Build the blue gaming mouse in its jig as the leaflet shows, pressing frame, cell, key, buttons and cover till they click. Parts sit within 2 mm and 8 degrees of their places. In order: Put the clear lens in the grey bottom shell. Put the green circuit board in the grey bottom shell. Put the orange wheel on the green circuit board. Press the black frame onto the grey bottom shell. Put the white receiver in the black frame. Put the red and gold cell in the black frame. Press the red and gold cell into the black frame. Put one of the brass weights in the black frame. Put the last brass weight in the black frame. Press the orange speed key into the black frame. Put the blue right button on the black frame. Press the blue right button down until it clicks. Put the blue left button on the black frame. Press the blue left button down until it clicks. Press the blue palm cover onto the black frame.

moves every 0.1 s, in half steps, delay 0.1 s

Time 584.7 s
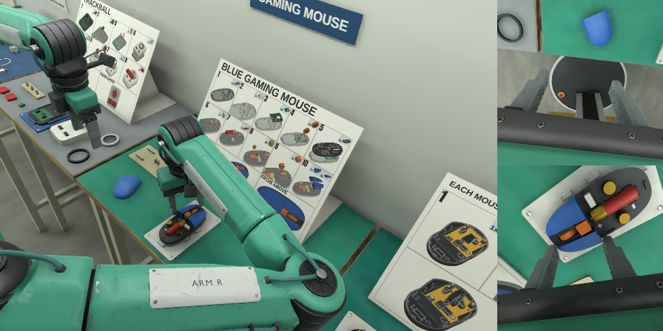C542 R478662389501600502410501456056e530619313 L421626407500600500570500429077e346585461

R500500498
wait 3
R498500498
R498502498
hold
R498502500
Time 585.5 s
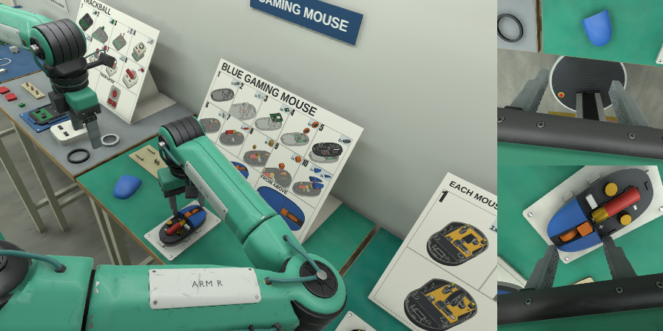C542 R478662389501600502410502456056e530619312 L421626407500600500570500429077e346585461

hold
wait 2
R498502498500500502505
hold
hold
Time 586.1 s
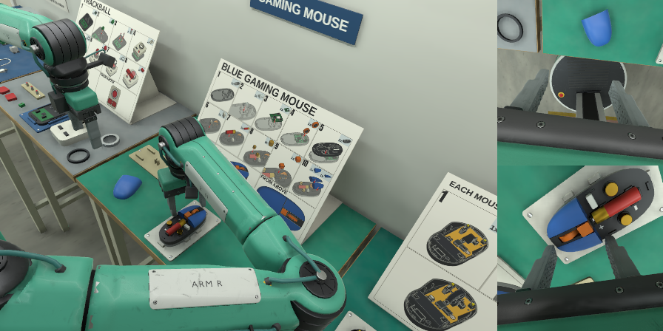C542 R478663389500600502410501456061e530619312 L421626407500600500570500429077e346585461

R496498497
R496496499
hold
R498496500
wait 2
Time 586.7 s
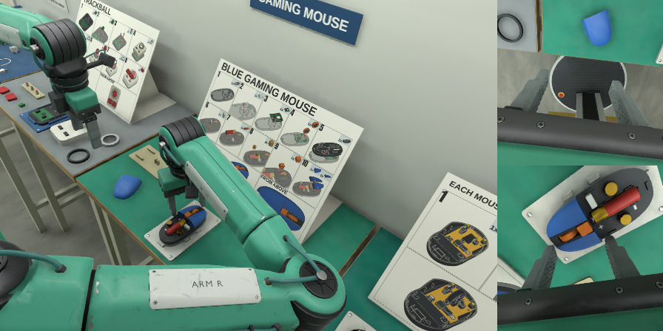C542 R478662389500600502410501456061e530619312 L421626407500600500570500429077e346585461

hold
R498494500
R496492499
R496488499
R498484500500500498497
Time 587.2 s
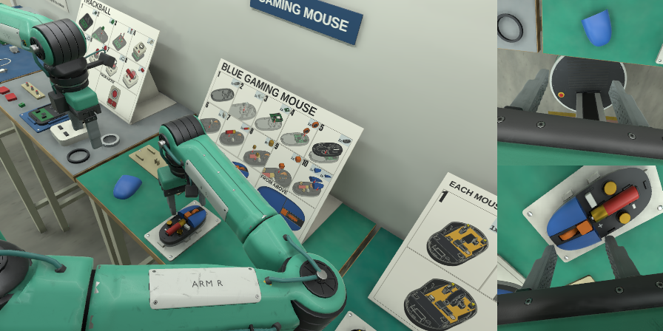C542 R478661389500600502410501456061e530619313 L421626407500600500570500429077e346585461

R498480500
R496480497500498500497
R497486493498498502497
R500492492496500501497
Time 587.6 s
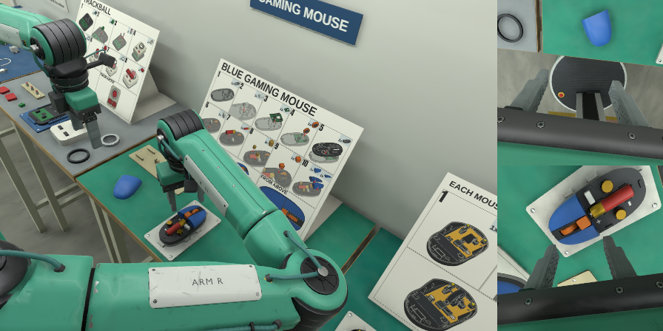C542 R478658389500600502411501455055e530618313 L421626407500600500570500429077e346585461

R500496492498500500497
R497498493500500500497
R497498493500500500497
R499498496500500500497
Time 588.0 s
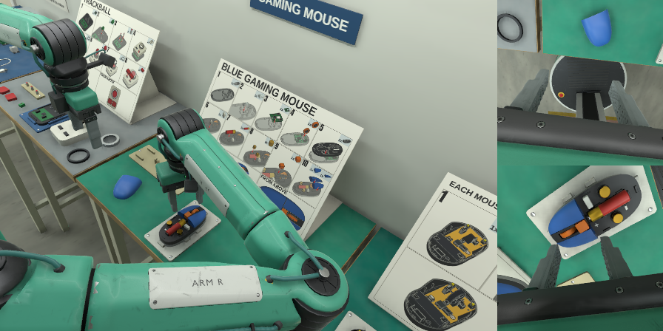C542 R478657388500600501411500455049e531617313 L421626407500600500570500429077e346585461

R500498498500500500497
R498498498500500500497
R498498498500500500497
R498500498500500500497
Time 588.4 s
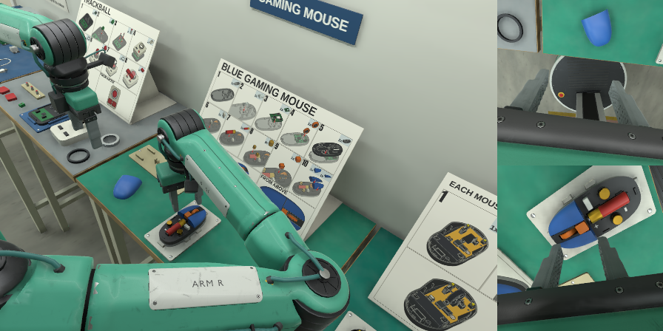C542 R478657387500600500411500455043e531617312 L421626407500600500570500429077e346585461

R498500500500500500497
R498500498500500500497
R498498498500500500497
R498498498500500500497
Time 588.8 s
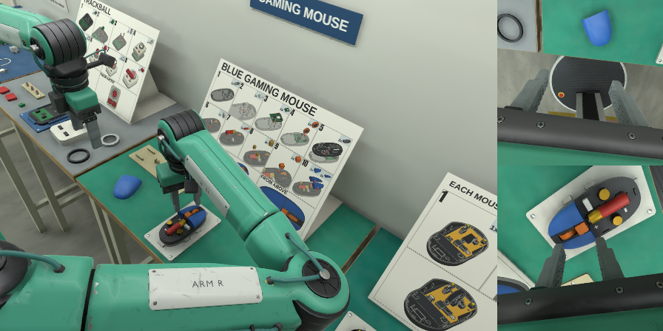C542 R478658387500600500411500455037e531617312 L421626407500600500570500429077e346585461

R498498500500500498497
R498498500500500498497
R498498500500500500497
R498498500500500500497
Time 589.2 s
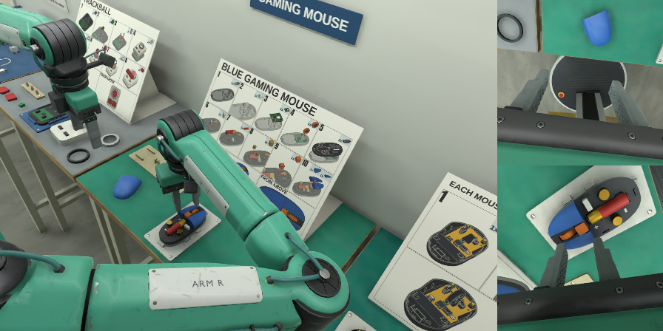C542 R478658387500600500411501455031e531617312 L421626407500600500570500429077e346585461

R498498500500500500497
R498498498500500500497
R498498498500500500497
R498498500500500500497
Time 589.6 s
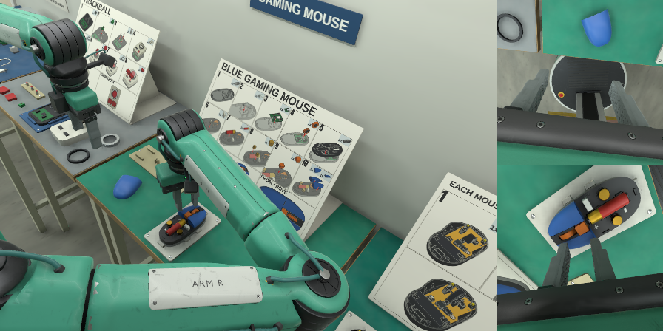C542 R478658387500600500411500455025e531617312 L421626407500600500570500429077e346585461

R498498500500500500497
R498498500500500500497
R498498498500500500497
R498498498500500500497
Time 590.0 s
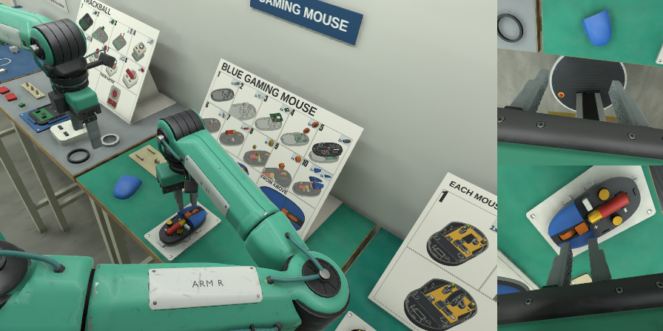C542 R478658387500600500411500455019e531617312 L421626407500600500570500429077e346585461

R498498500500500500497
R498500500500500500497
R498500500500500500497
R498498498500500500497
